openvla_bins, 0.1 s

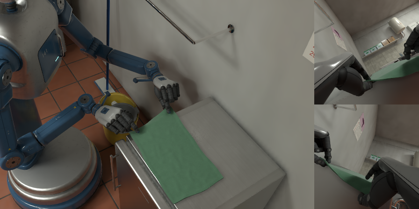R -117 127 1661, 71 68 18, 39 -17 -90, 37, tips 21 25 177, 21 107 178, 9 61 106, -14 57 94, -30 56 85. L 56 28 1724, 25 96 -10, -33 18 93, 0, tips 22 -52 177, 24 -73 178, 9 -64 89, -15 -61 79, -31 -59 73. Camera 2176, 4 -66 -75

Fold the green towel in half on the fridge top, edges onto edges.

129 130 127 128 128 128 70 128 128 128 128 128 128 128 128 128 128 128 128 128 128 128 128 128 128 128 128 128 0 128 128 128 128 128 128 128 128 128 128 128 128 128 128 128
